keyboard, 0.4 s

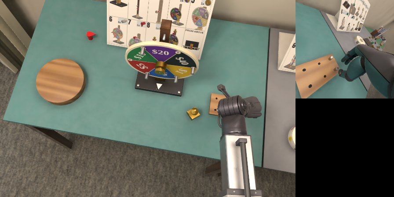R 363 1053 309, 0 100 0, 94 0 33, 24, tips 15 28 122, 23 68 123, 6 67 123, -9 31 78, -18 32 70. Base. Camera 1131, 0 95 32, 100 0 0

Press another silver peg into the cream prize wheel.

> a2 f31 x12 thumb 0 6 0 index 0 -7 -1 middle 0 -5 0
